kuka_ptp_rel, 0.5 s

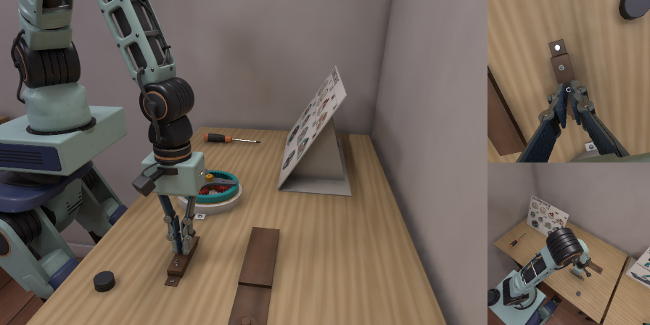R joints 37 34 11 125 -16 23 -103, 374 -175 41, 0 0 -100, -100 -1 0, 8. Torso joints 354. Base. Camera 600 -701 466, -17 89 -42, 98 19 -1

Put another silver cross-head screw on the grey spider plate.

PTP_REL {A1 0.52, A2 -1.14, A3 0.63, A4 0.08, A5 0.38, A6 1.08, A7 -0.34}
GRIP(5.4)
